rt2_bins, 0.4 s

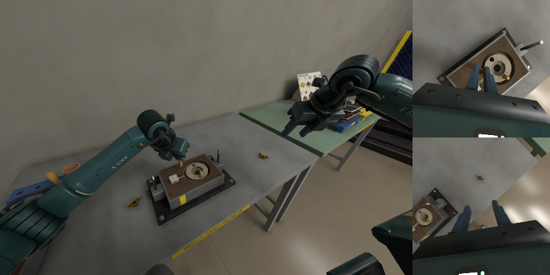R 403 -413 242, 42 -12 -90, -29 -96 0, 48. L 522 -41 130, 37 -27 -89, -57 -82 1, 12. Base. Camera 115 -25 477, 80 -24 -55, -28 -96 0

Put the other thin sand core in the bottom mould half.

0 128 128 128 128 128 128 144 138 93 117 128 128 119 237 128 128 128
